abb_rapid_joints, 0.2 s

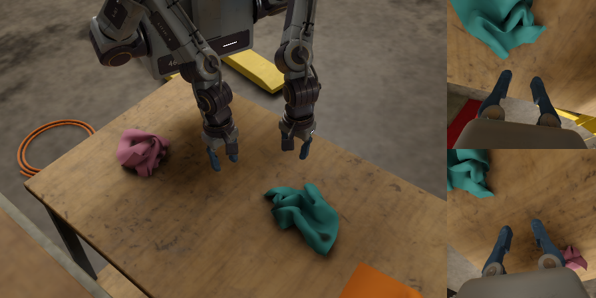R joints 152 -10 23 119 6 -23 14, 360 -94 122, 15 2 -99, 13 -99 0, 32. L joints 136 -5 32 94 26 -42 -54, 411 68 124, 0 0 -100, -89 -45 0, 32. Torso joints 462. Base. Camera 1017 -397 927, -62 29 -73, 46 89 -4
T_ROB_R: MoveAbsJ [151.8,-9.8,22.6,118.8,5.5,-23.2,14.0], vmax, fine, tool0;
T_ROB_R: g_MoveTo 32.0;
T_ROB_L: MoveAbsJ [135.6,-5.1,32.0,93.7,25.5,-42.2,-53.8], vmax, fine, tool0;
T_ROB_L: g_MoveTo 32.0;
Set_torso [461.9];
Set_base [0.0,0.0,0.0];

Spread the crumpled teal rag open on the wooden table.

T_ROB_R: MoveAbsJ [144.3,-13.5,28.2,110.0,10.7,-21.9,15.9], vmax, fine, tool0;
T_ROB_L: MoveAbsJ [132.0,-6.5,26.1,89.3,20.7,-42.3,-67.9], vmax, fine, tool0;
